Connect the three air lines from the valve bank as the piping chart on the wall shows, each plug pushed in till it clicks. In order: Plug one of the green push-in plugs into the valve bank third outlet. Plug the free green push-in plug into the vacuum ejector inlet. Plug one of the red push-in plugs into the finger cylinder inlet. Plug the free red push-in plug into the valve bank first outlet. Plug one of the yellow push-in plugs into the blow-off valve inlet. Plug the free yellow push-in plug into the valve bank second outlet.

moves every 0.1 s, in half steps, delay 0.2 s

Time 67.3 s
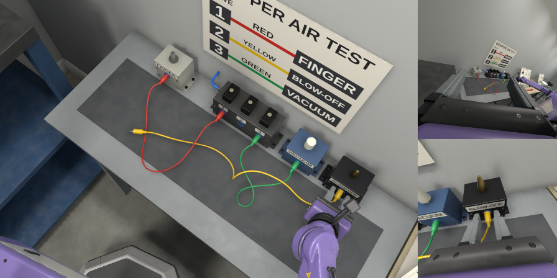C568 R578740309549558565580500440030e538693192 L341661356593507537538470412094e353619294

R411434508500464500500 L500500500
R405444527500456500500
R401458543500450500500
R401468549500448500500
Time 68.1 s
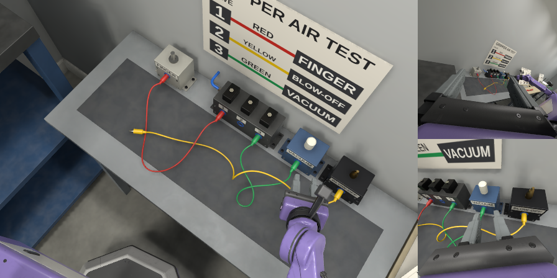C568 R552725316519558579597500476030e536694188 L341661356593507537538470412094e353619294

R400498547502448501500
R400500547500448500500
R401500545500448500500
R401500545500448500500
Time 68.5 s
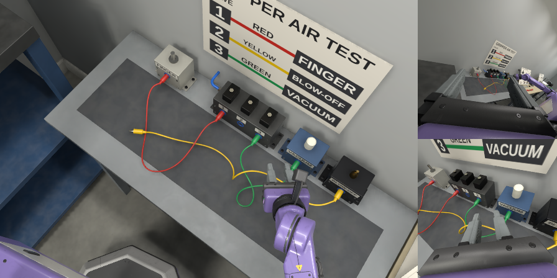C568 R536724323497558581600500504030e539692194 L341661356593507537538470412094e353619294

R401500543502448501500
R401502543501448503500
R402504541501448503500
R402508541500448500500
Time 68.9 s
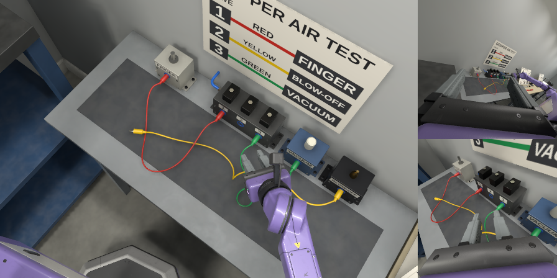C568 R520724331474558577595500532030e542688203 L341661356593507537538470412094e353619294

R404510542500448500500
R404512542500448500500e506494597
R405514540502448501500
R403518537501448503500
